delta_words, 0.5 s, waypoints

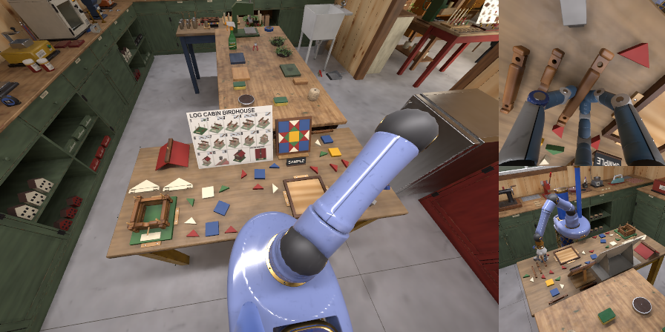R 508 728 390, 1 100 0, -99 1 -15, 9, tips 0 -17 146, 6 9 142, -5 9 142. Base. Head -8 55. Camera 770, 0 82 57, 100 0 0

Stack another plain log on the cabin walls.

R left 129 up 25 away 36 tipaway 0 close 9t500523487i483485485m516485486 E500500
